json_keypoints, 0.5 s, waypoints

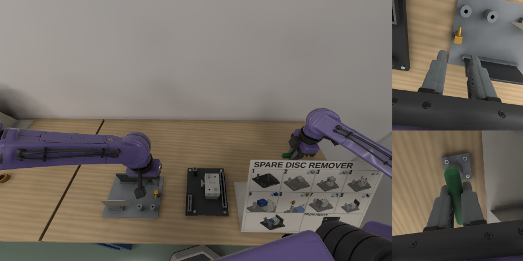R 374 -490 128, 0 -1 -100, -97 26 0, 17. L 400 77 141, 0 0 -100, 26 96 0, 32. Base. Camera 126 -19 705, 63 -16 -76, -24 -97 0
{"right": {"points": [374.2, -489.1, 247.7, 392.2, -495.0, 127.8, 356.6, -485.4, 127.6]}, "left": {"points": [399.8, 77.4, 261.5, 406.5, 101.9, 141.4, 392.8, 51.8, 141.6]}, "base": [0.0, 0.0, 0.000]}

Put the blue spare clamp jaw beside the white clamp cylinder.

{"right": {"points": [373.9, -489.8, 243.3, 383.9, -493.4, 123.3, 364.2, -488.1, 123.2]}, "left": {"points": [399.7, 77.5, 261.5, 406.5, 102.0, 141.4, 392.8, 51.9, 141.6]}}
